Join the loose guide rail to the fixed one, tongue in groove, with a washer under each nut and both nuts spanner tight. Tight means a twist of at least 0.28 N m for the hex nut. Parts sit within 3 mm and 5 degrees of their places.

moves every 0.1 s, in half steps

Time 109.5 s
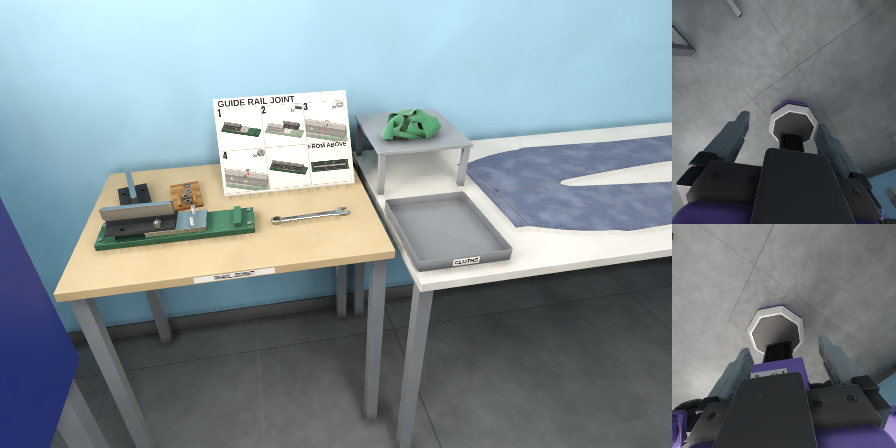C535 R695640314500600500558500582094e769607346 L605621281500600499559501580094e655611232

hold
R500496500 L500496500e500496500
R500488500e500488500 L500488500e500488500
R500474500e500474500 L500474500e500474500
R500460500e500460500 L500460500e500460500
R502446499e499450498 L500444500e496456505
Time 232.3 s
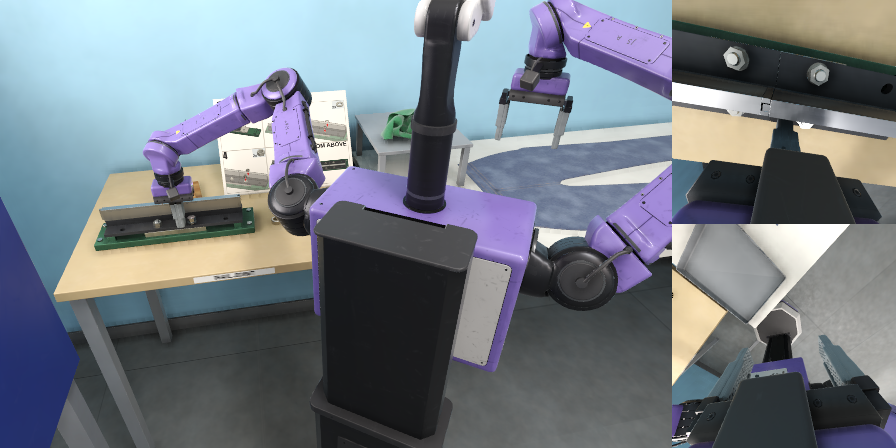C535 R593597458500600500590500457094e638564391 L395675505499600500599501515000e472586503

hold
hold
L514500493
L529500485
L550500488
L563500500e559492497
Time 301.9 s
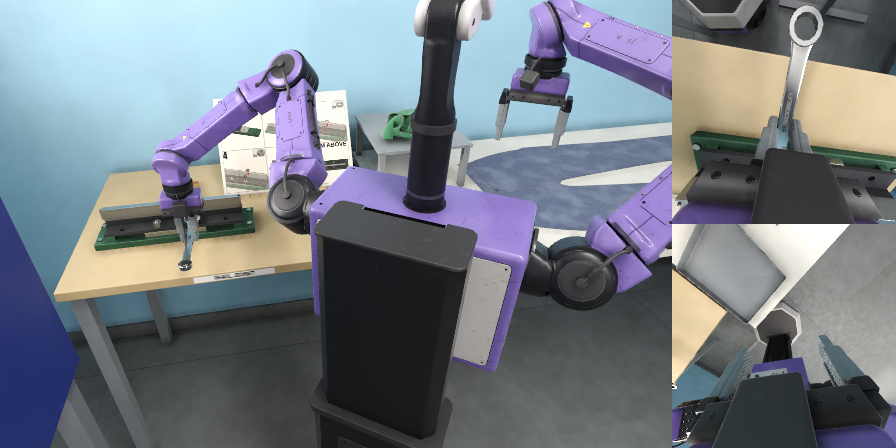C535 R593597458500600500590500457094e638564391 L405674490501600497401501487020e477575497

L496500500500506500500
hold
L500498500
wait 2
L493498499500512500500
L483500497500524500500
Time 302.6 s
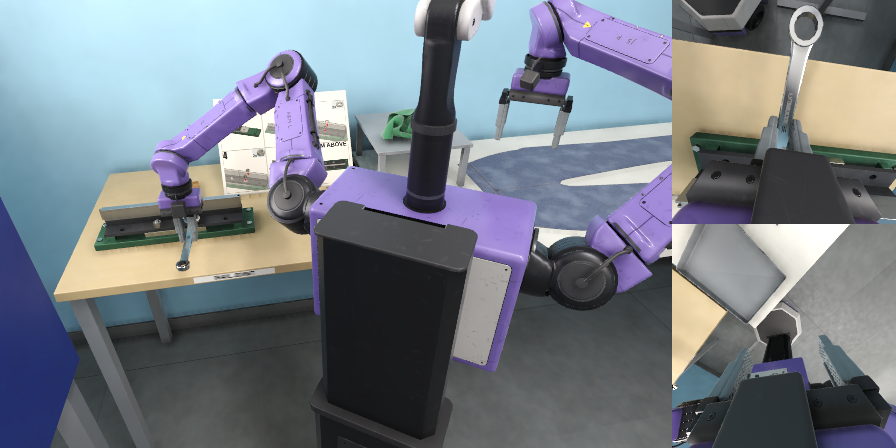C535 R593597458500600500590500457094e638564391 L405674490501600497401501489020e476575497

L470500498500540500500
L462502501500550500500
L457500504500554500500
L460498505500552500500e469508500
L467496506501544502500e478508500
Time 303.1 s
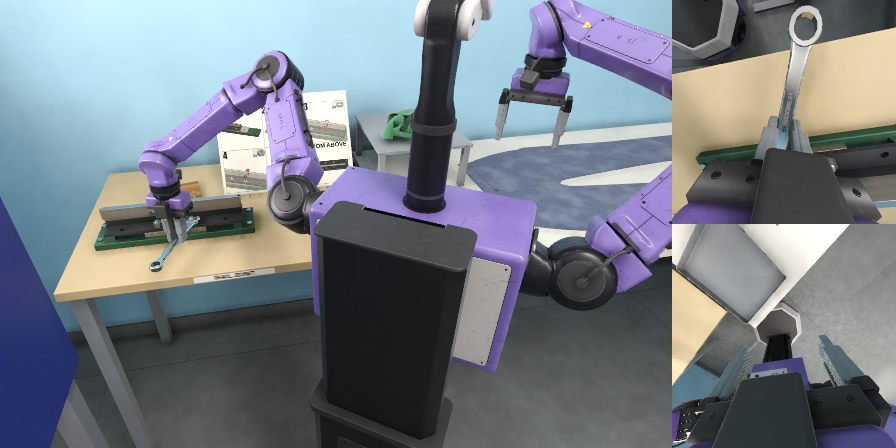C535 R593597458500600500590500457094e638564391 L398674490501600497402501521020e468576496

L476496506501532502500e485506501
L487496502501518502500e493500499
Le495498498
hold
L500498500500502500500
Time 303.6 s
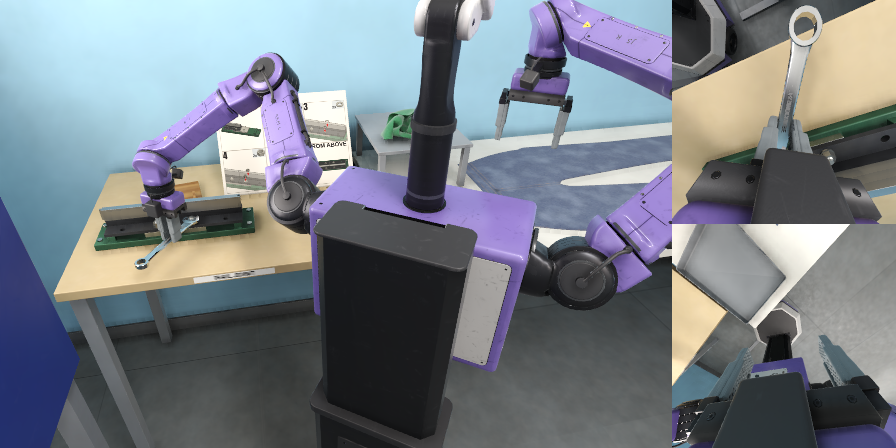C535 R593597458500600500590500457094e638564391 L394674491500600497408501538020e466576496

hold
hold
L495498503500510500500
L486498507500522500500
L475498513500536500500
L469498518500546500500
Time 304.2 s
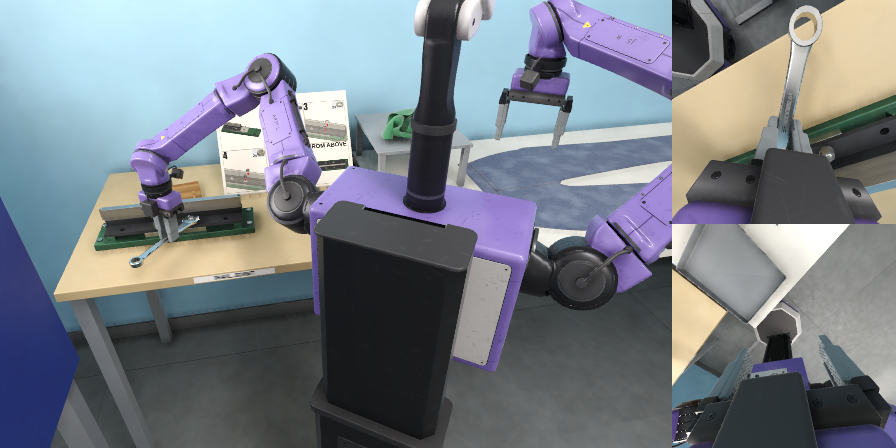C535 R593597458500600500590500457094e638564391 L392674491500600497412501548020e464576496

L468498521500548500500
L472498521501546502500
L478498518501538502500
L483498515501530502500
L490498512501520502500
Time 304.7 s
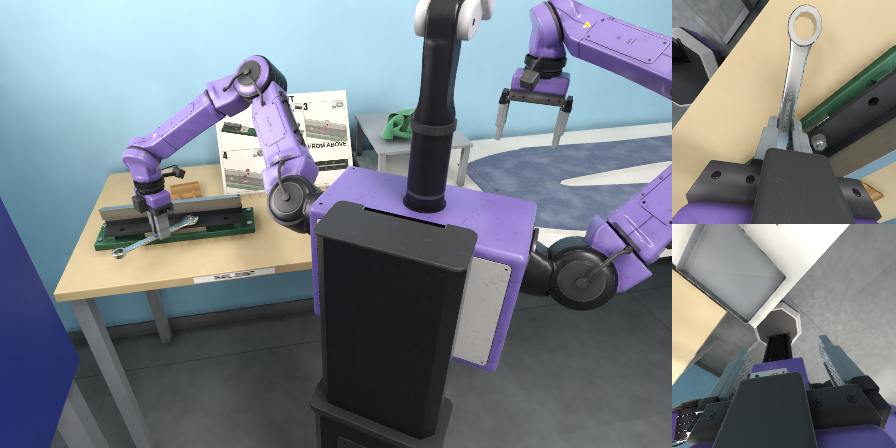C535 R593597458500600500590500457094e638564391 L386674495499600497429501571020e459577495

hold
hold
hold
L496498505500510500500
L493498508500516500500
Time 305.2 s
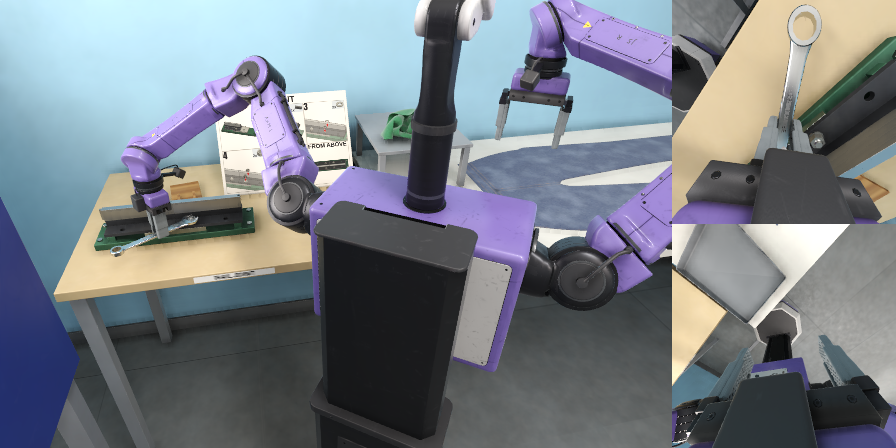C535 R593597458500600500590500457094e638564391 L385674496498600497434501575020e459577495

hold
hold
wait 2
L498498505503508501500
L496500509503514501500
L494500510502516499500e496506502
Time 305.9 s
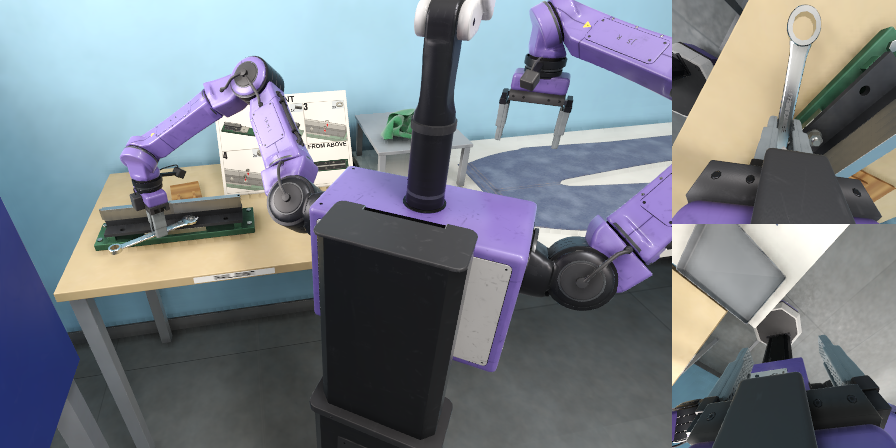C535 R593597458500600500590500457094e638564391 L384674497498600497439501579020e458577494

L494500510500518500500e496506502
L494498510500516500500e496504502
L496498509501514502500
hold
L498498505
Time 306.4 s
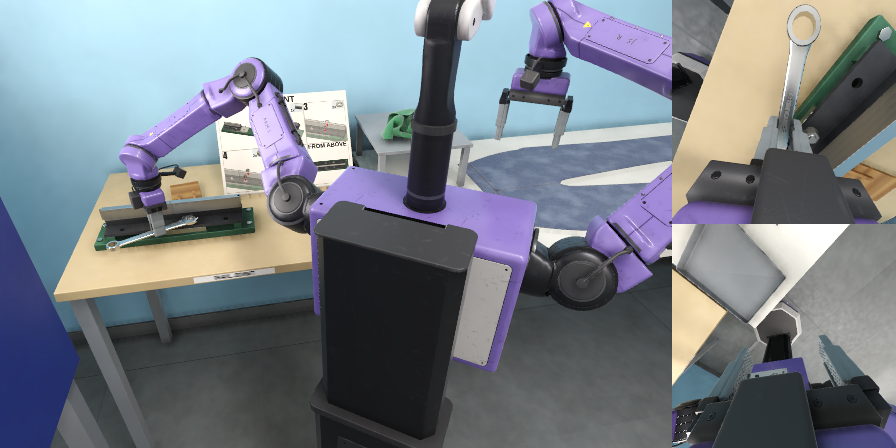C535 R593596458500600500590500457094e638564391 L383674498498600497445501584020e457578495

hold
hold
Le495492491
Le486480478
Le478470466
Le472466458
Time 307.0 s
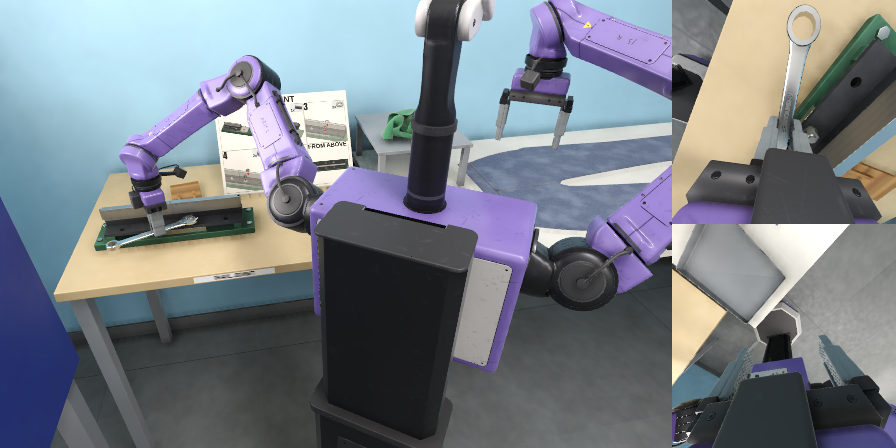C535 R593597458500600500590500457094e638564391 L383674498498600497446501584020e456576492

L501498502502502499500e476470461
L504498498502496499500e485478471
L504498494502492499500
L499498489
L494498483
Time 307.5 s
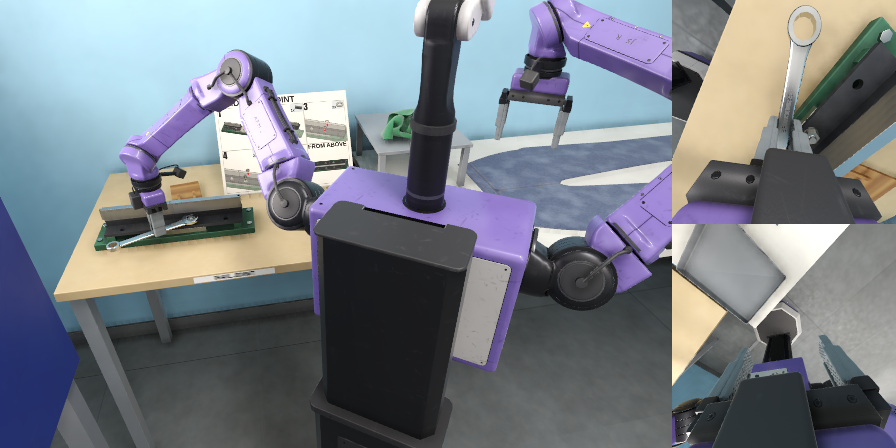C535 R593597458500600500590500457094e638564391 L383674498498600498444501583020e453572487

L486500476
L482498473
L486492476
L492476484500500500500
L495450491
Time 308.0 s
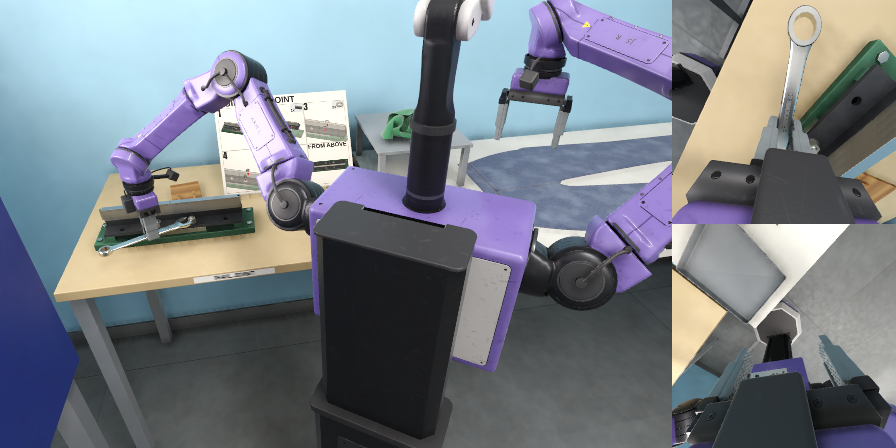C535 R593597458500600500590500457094e638564391 L380673493498600498443501582020e451571485

L504422498
L519400502500502500500
L544396511500504500500
L577420524500508500500
L607452538497512499500
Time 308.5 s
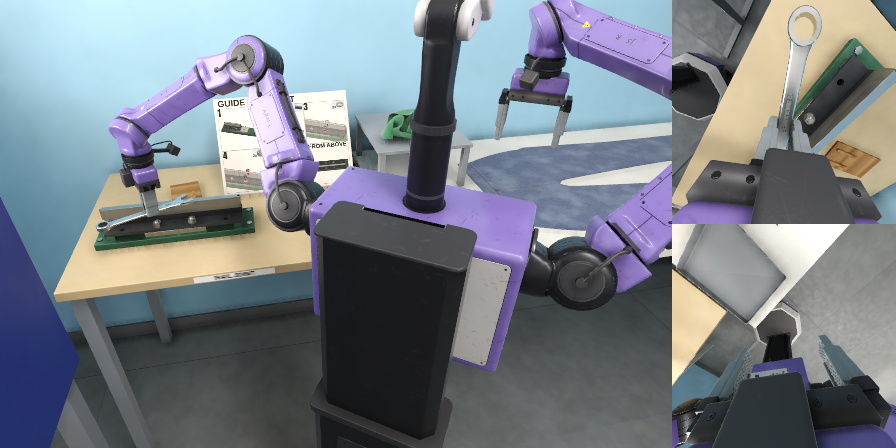C535 R593596458500600500590500457094e638564391 L386655494497600498445500583020e462563482

L625480547497514499500e607478499
L628494549499514498500e608486497
L629496547499514498500
L629498547499514498500
L633498549500514500500
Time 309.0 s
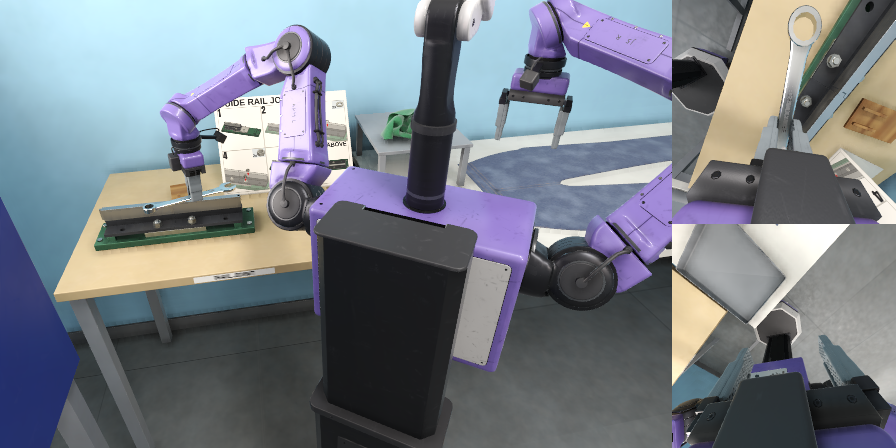C535 R593597458500600500590500457094e638564391 L413652505497600498454501589020e485560480

L635502553500516500500
L635502555502516499500
L635502553499516498500
L634502551499514498500
L633500549499514498500
